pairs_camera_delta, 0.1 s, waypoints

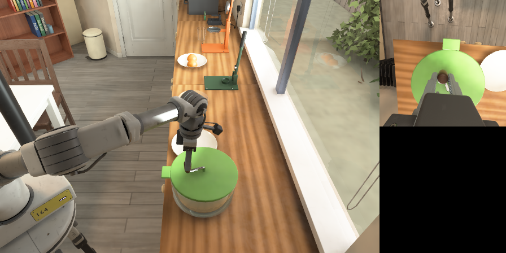R -7 123 883, -6 76 65, 2 -65 76, 25. Camera 1786, 0 -75 -66

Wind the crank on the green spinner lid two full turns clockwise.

position x=-1 y=+6 z=+7 rotation rx=+0.0 ry=+1.3 rz=+1.2 grip=-24
